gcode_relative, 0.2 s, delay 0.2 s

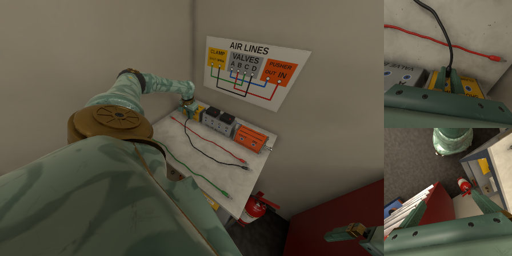R 389 -134 185, 0 0 -100, 0 100 0, 110. L 407 621 57, 12 4 -99, -33 95 0, 12. Base. Head 59 45. Camera 87 70 586, 37 61 -70, 85 -52 0

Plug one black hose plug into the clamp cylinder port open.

T2 G91 G1 X4.8 Y0.9 Z0.2 A0.0 B0.0 C0.0 S0.0
